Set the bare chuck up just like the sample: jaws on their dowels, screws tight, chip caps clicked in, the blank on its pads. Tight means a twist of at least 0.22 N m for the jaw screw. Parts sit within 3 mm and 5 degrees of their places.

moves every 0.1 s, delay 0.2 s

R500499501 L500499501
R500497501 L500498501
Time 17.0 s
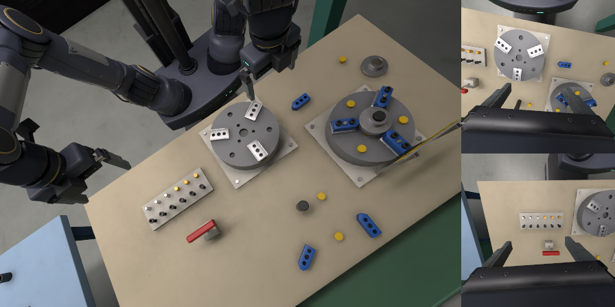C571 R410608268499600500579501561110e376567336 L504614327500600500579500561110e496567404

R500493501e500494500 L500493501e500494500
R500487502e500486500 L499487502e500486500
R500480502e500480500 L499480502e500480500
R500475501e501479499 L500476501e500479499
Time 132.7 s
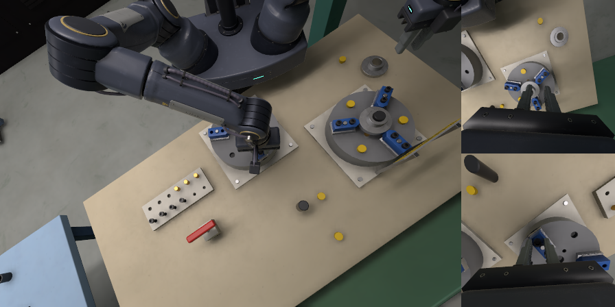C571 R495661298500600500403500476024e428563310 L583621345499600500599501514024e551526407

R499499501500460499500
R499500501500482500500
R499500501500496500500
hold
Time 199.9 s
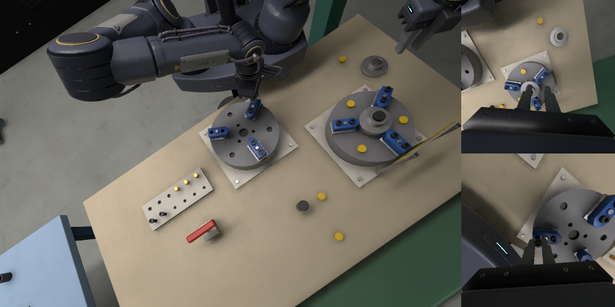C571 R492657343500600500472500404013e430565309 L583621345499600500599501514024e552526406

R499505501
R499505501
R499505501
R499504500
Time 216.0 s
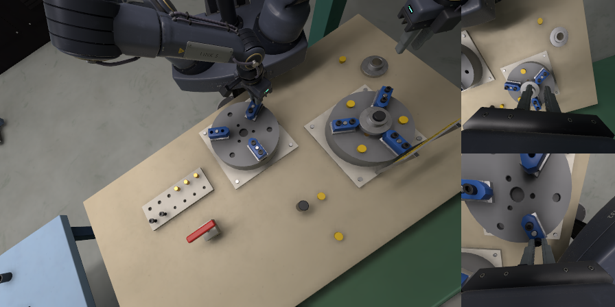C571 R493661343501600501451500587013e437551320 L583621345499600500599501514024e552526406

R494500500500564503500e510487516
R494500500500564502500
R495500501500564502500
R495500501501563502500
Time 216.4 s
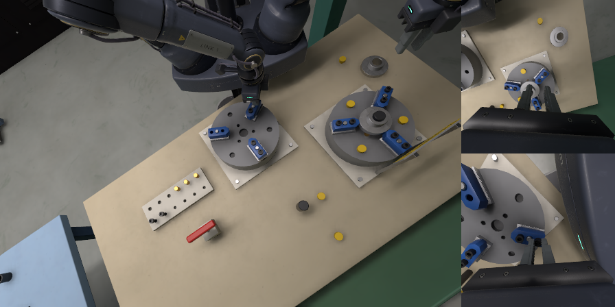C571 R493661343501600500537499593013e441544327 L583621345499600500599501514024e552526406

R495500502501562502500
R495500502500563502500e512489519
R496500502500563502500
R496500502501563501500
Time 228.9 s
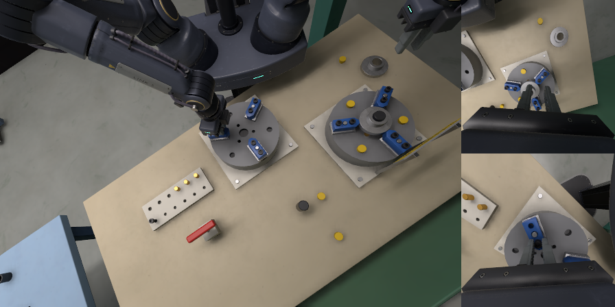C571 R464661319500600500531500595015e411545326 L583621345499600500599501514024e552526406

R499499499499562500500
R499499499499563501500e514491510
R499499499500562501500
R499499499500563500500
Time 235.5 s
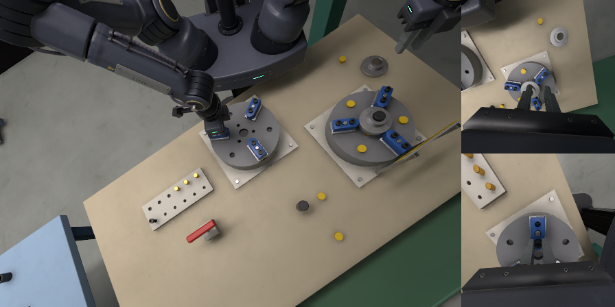C571 R464661319500600500508500600015e412545327 L583621345500600500599500514024e552526406

R499499499499563501500e514490510
R499499499499564500500
R499499499500565500500
R499499499500563501500
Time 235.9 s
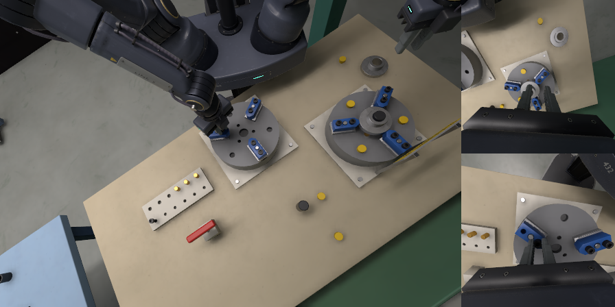C571 R464661319500600500583500556015e418541331 L583621345499600500599501514024e552526406

R499499499500564501500
R499499499499563501500
R499499499499563501500e517492510
R499500499499563501500
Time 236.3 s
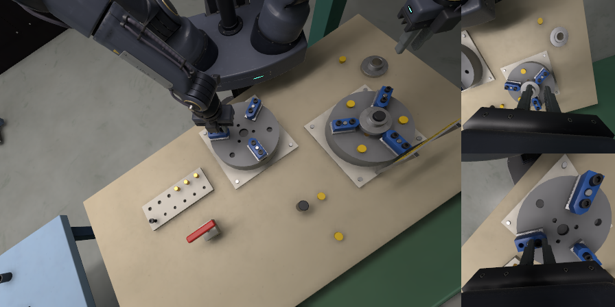C571 R464661319500600501595501470015e425537335 L583621345500600500599500514024e552526406

R499500499499563500500
R499500499499562500500
R499500499500563500500
R499500499500560501510
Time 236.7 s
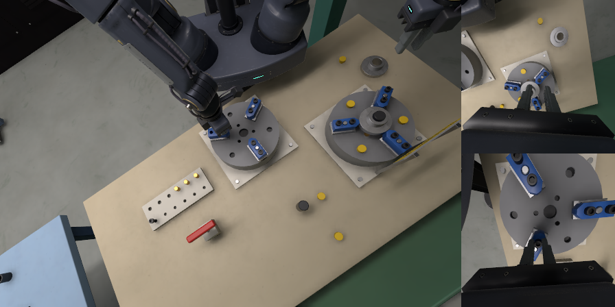C571 R464661319500600501537501407015e433534339 L583621345500600500599501514024e552526406

R499499499499540501509
R499499499499518500500
R499499499499505500500
hold
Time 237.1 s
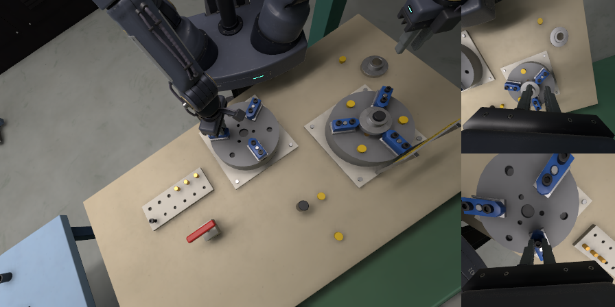C571 R464661319500600501470501405015e438533343 L583621345499600500599501514024e552526406

hold
hold
R499500501
hold
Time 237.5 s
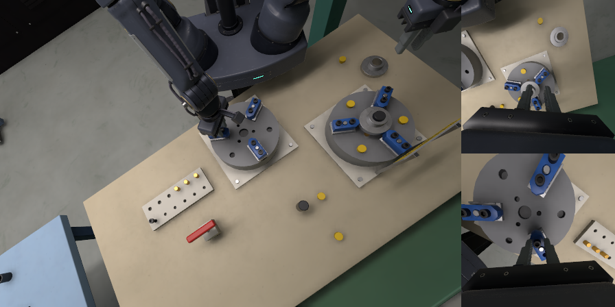C571 R464661319500600500468500405024e439533343 L583621345499600500599501514024e552526406

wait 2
R499499501500476500500
R499499501500451499500
R499499500500438499500
R499500501500438499500
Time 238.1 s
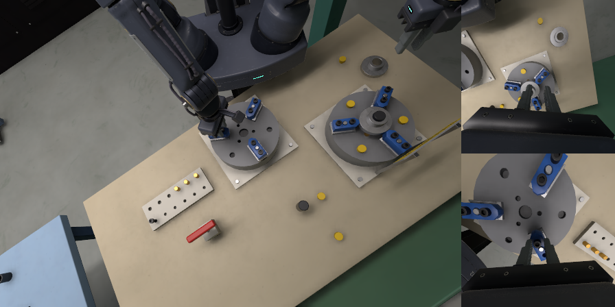C571 R464661319499600500489500401024e436533341 L583621345499600500599501514024e552526406

R499500501500439500500e480507488
R499499501500437500500
R499499500499438499500
R500499501500438499500
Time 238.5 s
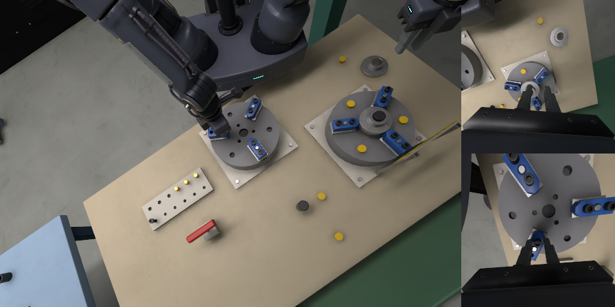C571 R464661319499600500571501429024e428536337 L583621345499600500599501514024e552526407

R499500501500439500500
R499500501500437500500
R499500501500438499500e482510488
R500499501500438499500
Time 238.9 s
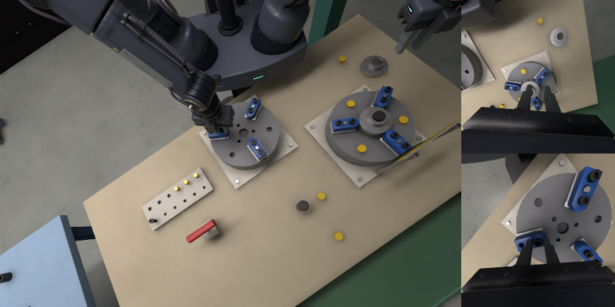C571 R464661318500600500599500510024e421539333 L583621345499600500599501514024e551526407

R499499501500438500500
R499499501499438500500
R500499501500438499500
R500500501500439499500e484513490
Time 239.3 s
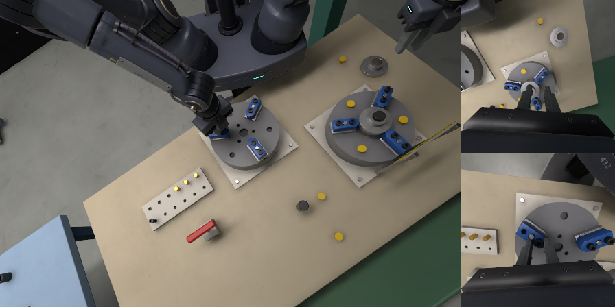C571 R464661319500600500553500585024e414543329 L583621345499600500599501514024e552526406

R499500501500439500500
R499500501499439500500
R499499501499439499500
R499499501500438499500
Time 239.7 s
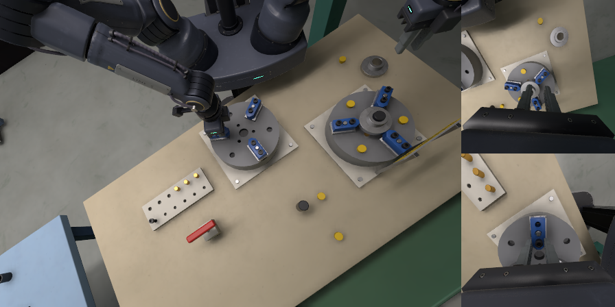C571 R464661318500600500467500594024e408548325 L583621345499600500599501514024e552526406

R499499501500438500500e486515491
R500500501500439500500
R500500501500437499500
R500500501500437499500
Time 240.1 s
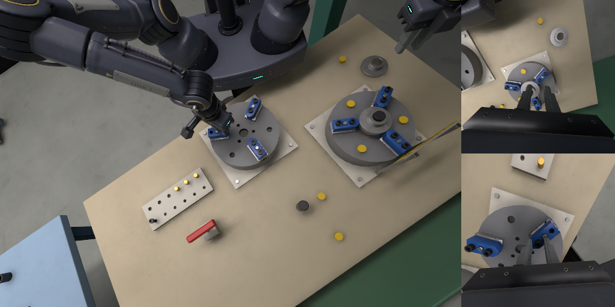C571 R464661319500600500406500535024e403553322 L583621345499600500599501514024e552526406

R499499500499438499500
R499499501500443499476
R499500501500462500500
R500500501500483500500
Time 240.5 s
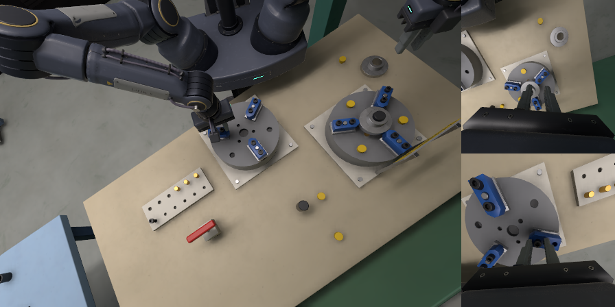C571 R464661318500600500414500448024e399558319 L583621345499600500599501514024e552526406

hold
hold
R498499500499500500500
hold
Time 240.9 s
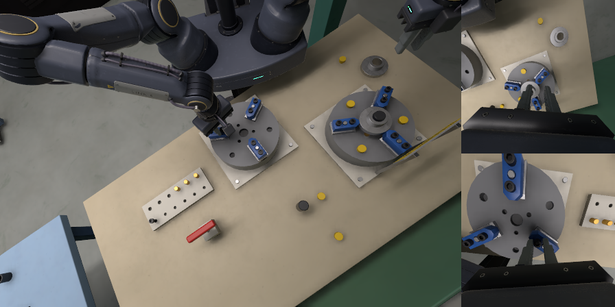C571 R464661319500600501430501429015e398559319 L583621345499600500599501514024e552526407

hold
hold
R498499500500525501500e502497501
R498499500500550501500
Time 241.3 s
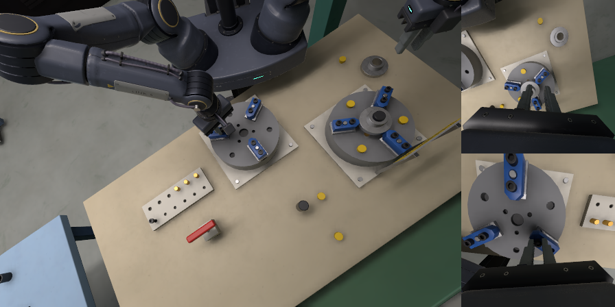C571 R464661319500600500430500428015e398559319 L583621345499600500599501514024e552526406

R498500500500562501500
R498500500500563501500
R499500500500564501500e511487507
R499500500500564501500
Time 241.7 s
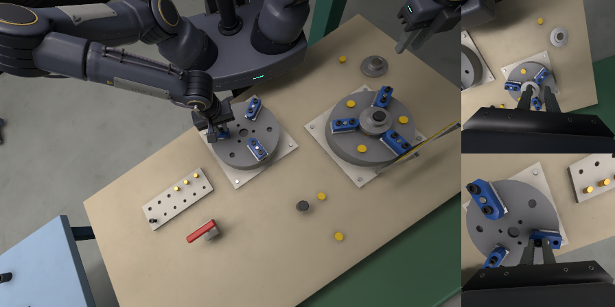C571 R464661319501600500400501498015e402555321 L583621345500600500599501514024e552526406

R499500500500562501500
R499500500500563501500
R499500499500562501500e512489506
R499500499500564501500
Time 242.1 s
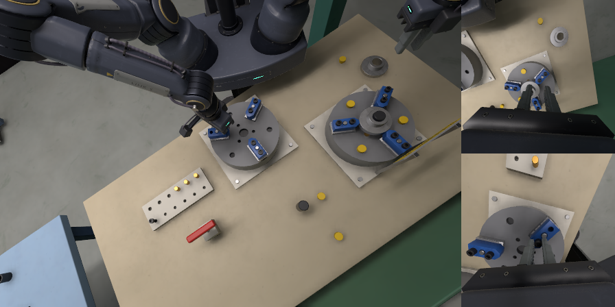C571 R464661319500600500435500576015e406549324 L583621345500600500599500514024e552526406

R499500499500564501500
R499500499500564501500
R499500499500563500500
R499500499499563500500e513490508
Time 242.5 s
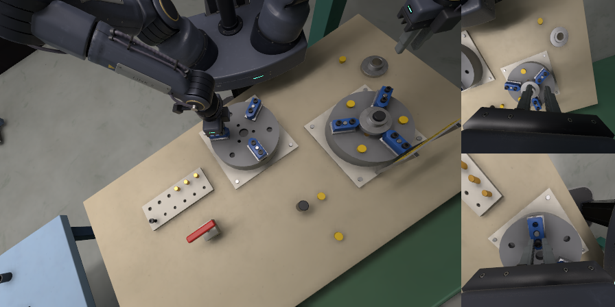C571 R464661319500600500520500598015e412544327 L583621345500600500599500514024e552526406

R499500499499564501500
R499500499500563501500
R499500499500562500500
R499500499499562500500
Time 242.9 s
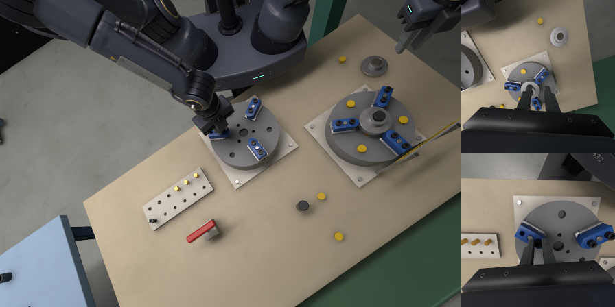C571 R464661319500600500589500546015e418540331 L583621345500600500599501514024e552526406

R499500499499563501500
R499500499500563501500
R499500499500564501500e516494510
R499500499500563500500
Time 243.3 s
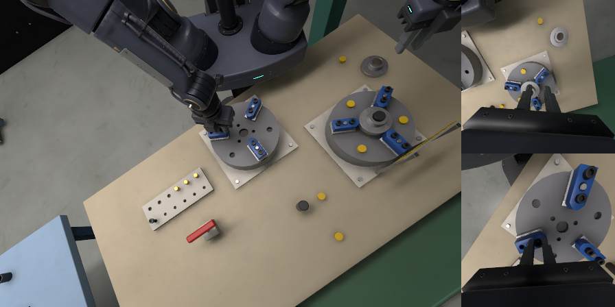C571 R464661319500600501592501460015e426537335 L583621345499600500599501514024e552526406

R499500499499563500500
R499500499499563501500
R499500499500564501500
R499500499500559500510
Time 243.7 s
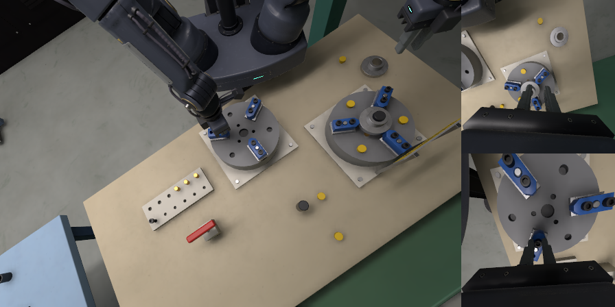C571 R464661319500600501526501403015e433534340 L583621345500600500599500514024e552526406

R499500499499540500509
R499500499499518501500
R499499499499506500500
hold
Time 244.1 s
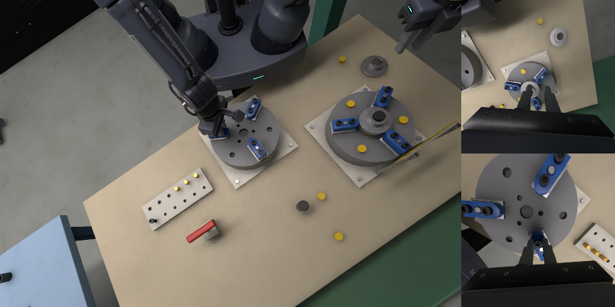C571 R464661319500600500468500405024e439533343 L583621345500600500599501514024e552526406

R498499501500500500500
hold
hold
hold
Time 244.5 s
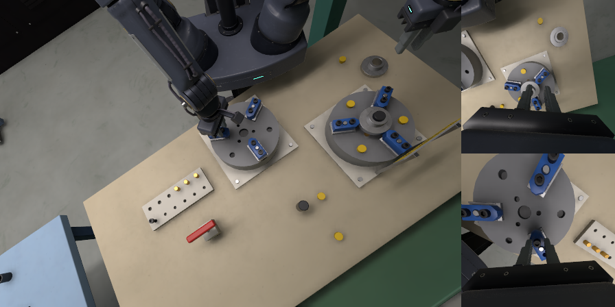C571 R464661318500600500467500405024e438533343 L583621345499600500599501514024e552526406

R499487501500497500500
R497477498500492500510
R485479484499482499500
R471492470500472499500
R463502461500466500500
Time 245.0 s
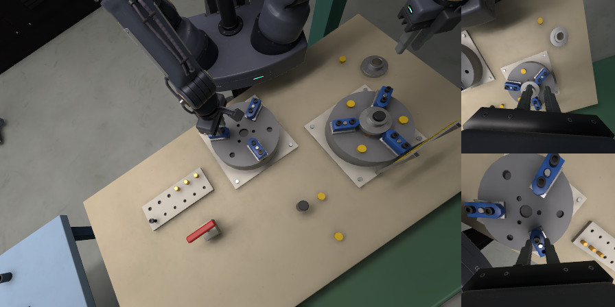C571 R463655318500600500475500403024e432531346 L583621345499600500599501514024e551526407

R462507459500465500500
R463509459499465500500
R461510459499464499500
R461510459499464499500
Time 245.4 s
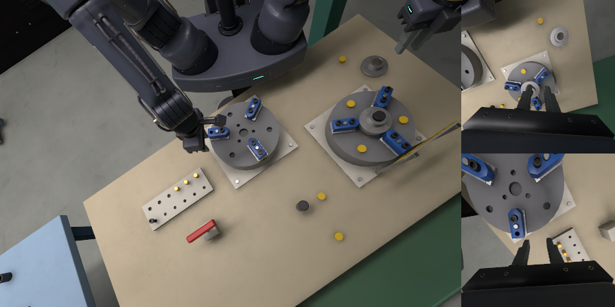C571 R449656301500600501522501402034e419536337 L583621345499600500599501514024e552526406

R461509459499465500500
R463509459499465500500
R463509459499465500500
R463509459499465500500
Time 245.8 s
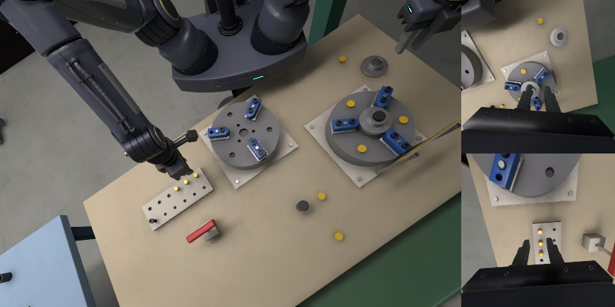C571 R433660284501600500567500426034e408544329 L583621345499600500599501514024e551526407

R462509459499464500500
R462509459499464500500e473532483
R463509460499465500500
R461510459499465500500
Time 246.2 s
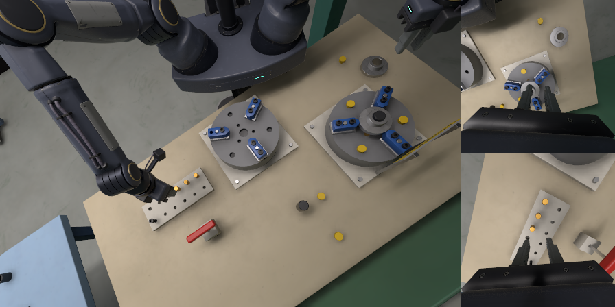C571 R417665266501600501595500468034e397556322 L583621345499600500599501514024e551526407

R464512461499466500500
R473521470499470500500
R484529483499477500500
R494528493499487500500
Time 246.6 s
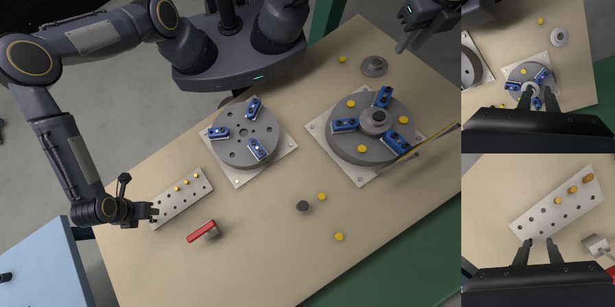C571 R402669249501600501599499517034e390572315 L583621345500600500599501514024e551526407

R498521498
R501511501
hold
hold
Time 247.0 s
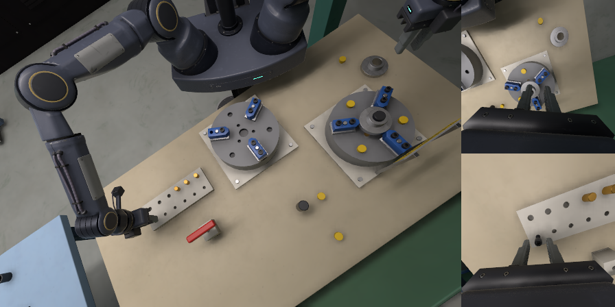C571 R399680246501600501595499533034e390580312 L583621345500600500599500514024e551526407

hold
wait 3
R501498501
hold
hold
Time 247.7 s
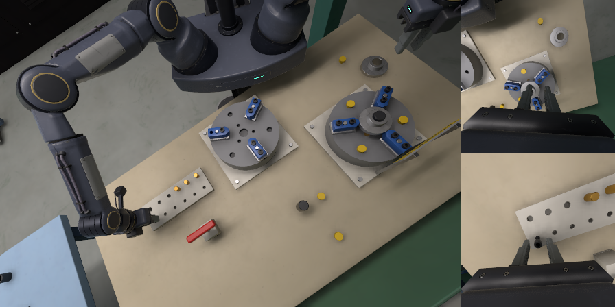C571 R399680246501600500595499532034e390579312 L583621345500600500599500514024e551526407

hold
R500500501500500500466
hold
hold
hold
